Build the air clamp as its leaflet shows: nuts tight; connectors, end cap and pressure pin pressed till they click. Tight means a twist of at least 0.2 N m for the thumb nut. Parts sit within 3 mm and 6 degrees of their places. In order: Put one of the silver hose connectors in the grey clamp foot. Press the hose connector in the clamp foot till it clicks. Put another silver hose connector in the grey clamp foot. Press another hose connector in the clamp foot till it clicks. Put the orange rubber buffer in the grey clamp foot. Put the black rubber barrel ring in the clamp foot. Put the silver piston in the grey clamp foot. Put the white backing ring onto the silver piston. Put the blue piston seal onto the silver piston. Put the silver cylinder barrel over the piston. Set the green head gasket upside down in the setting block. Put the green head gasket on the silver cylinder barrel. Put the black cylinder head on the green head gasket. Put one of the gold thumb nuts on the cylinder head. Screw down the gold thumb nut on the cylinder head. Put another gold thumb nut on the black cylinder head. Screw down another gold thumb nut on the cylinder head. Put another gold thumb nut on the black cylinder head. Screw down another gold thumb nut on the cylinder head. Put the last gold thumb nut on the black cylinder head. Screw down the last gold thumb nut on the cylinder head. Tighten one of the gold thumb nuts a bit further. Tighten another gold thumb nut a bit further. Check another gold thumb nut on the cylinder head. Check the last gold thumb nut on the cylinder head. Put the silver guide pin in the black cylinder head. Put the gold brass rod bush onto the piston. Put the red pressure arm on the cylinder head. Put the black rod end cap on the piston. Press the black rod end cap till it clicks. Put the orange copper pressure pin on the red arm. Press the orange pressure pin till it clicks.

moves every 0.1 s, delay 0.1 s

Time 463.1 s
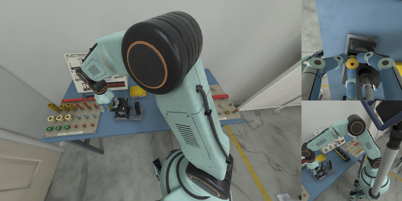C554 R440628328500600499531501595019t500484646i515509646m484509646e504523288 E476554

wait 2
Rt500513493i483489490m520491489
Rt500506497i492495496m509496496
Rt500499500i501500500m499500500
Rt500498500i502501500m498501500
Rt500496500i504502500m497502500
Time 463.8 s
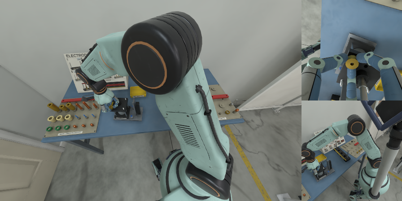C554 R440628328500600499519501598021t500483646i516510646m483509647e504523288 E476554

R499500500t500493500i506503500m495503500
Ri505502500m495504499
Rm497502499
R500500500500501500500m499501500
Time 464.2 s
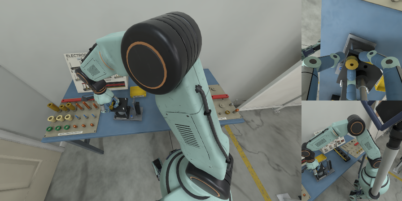C554 R439628328500600499519501598033t500476646i521512646m478512647e504523288 E476554

R501500500500517500500t500499500
R501500500500539500500
R500500500500551500500
R500500500500555500500
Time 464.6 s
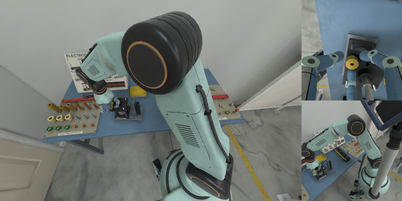C554 R439628328499600500555501584036t500474646i522513646m477513647e504523288 E476554

R500500499500556499500
R500500499500554499500
R500500500500538500500
R500500500500516500500
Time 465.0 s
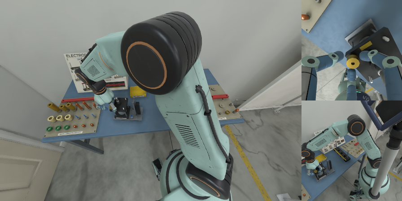C554 R439628328500600500598500520036t500474646i522513646m477513647e504523288 E476554

hold
hold
Rt500502500i499499500m502499500
Rt500504500i496498500m504498500
Rt500504500m504498500
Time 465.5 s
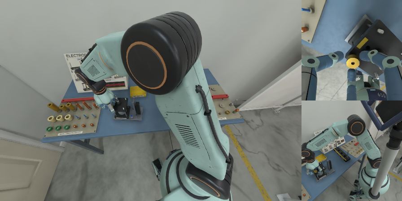C554 R439628328500600500599500512035t500475646i522513646m478513647e504523288 E476554

Rt500504500i496498500m504498500
Rt500504500i496498500m504497500
Rt500504500i496498500m504497500
Rt500504500i501500500m505497500
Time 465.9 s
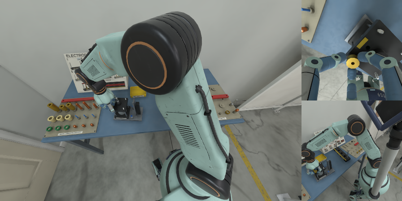C554 R439628328500600500599500512025t500480646i518510647m482510647e504523288 E476554

Rt500504501i501501500m501500500
Rt500501500i496498499m503499499
Rt500506497i488493495m510494495
Rt500510494i483490491m515491491
R500500500
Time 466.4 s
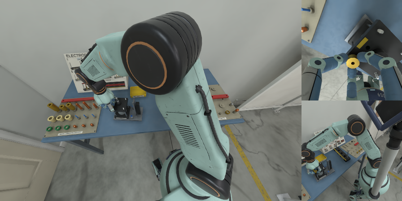C554 R440628328500600500599500513019t500484646i517509646m485508646e504523288 E476554

Rt500510495
R500499500500490501500i484492492m515492492
R499499500500476501500
R499499500500463500500t500511495i484491492
R500500500500454500500t500511494i484489491m517492490
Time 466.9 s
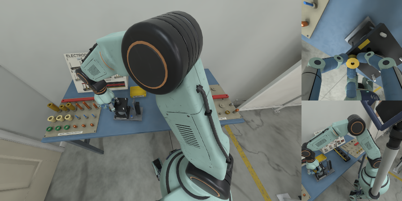C554 R440628328499600500596501529019t500484646i516510646m485508646e504523288 E476554

R500500500500449500500t500513494i483488490m520491489
R499499500500447500500t500514492i481486488m522490487
R499499501500455501500t500514493
R499499501500466501500m522491488
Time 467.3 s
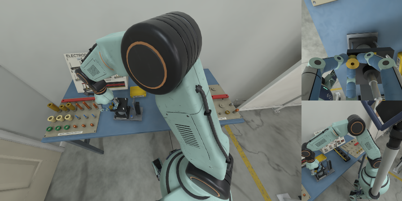C554 R440628328500600499543500590018t500484646i515510646m484507646e504523288 E476554

R498499500500480500500i482487489
R498499500500493500500
hold
hold
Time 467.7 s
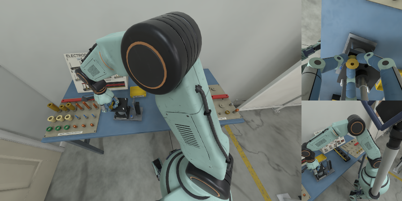C554 R440628328500600499519501598018t500484646i515510646m484507647e504523288 E476554

Rt500509496i489491494m515494493
Rt500502499i497498499m504499499
Rt500498500i501501500m499501500
Rt500497500i503502500m497502500
Rt500494500i506503500m495504499
R500500500500500500500t500493500i506502500m495505499
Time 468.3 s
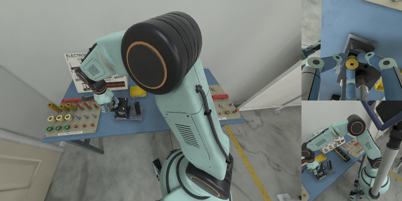C554 R439628328500600499519501598025t500481646i517512646m480509647e504523288 E476554

Rm497504499
Ri502500500m499502500
R500500500500507500500
R500500500500528500500
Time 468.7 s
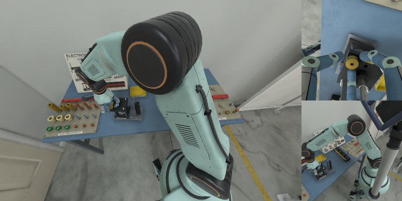C554 R439628328500600499520501598035t500475646i522513646m477513646e504523288 E476554

R501500500500547500500
R501500501500554500500
R500500501500554500500
R500500500500555500500
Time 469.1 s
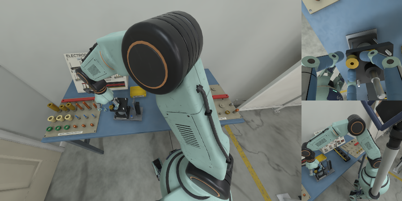C554 R440628328499600500578501563035t500475646i522513646m477513647e505523288 E476554

R500500499500548500500
R500500499500527500500
hold
R500500500500501500500
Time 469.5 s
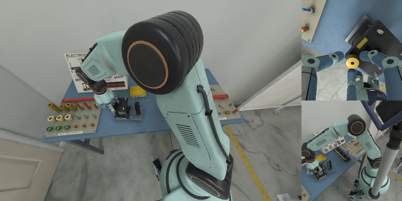C554 R440628328499600500599501513035t500475646i522513646m477513647e505523288 E476554

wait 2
Rt500504500i496497500m504497500
hold
Rt500504500m504497500
Rt500504500i496498500m505498500
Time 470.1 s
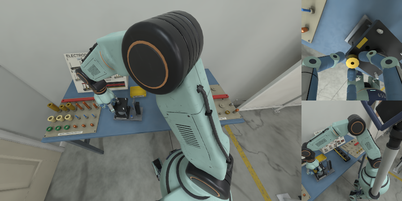C554 R440628328499600500599501512029t500478646i519511647m480511647e505523288 E476554

Rt500504500i496498500m505498500
Rt500504501i499500500m505498500
Rt500504501m501500500
Rt500503498i493496497m506496497
